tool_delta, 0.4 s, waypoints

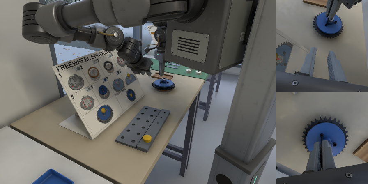R 131 378 980, 0 100 0, -32 0 95, 5. L 40 328 849, 37 71 61, 86 0 -52, 24. Base. Camera 1358, 0 45 89, 100 0 0

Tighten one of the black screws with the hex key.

R501499487501500426496 L500500500 B500500500
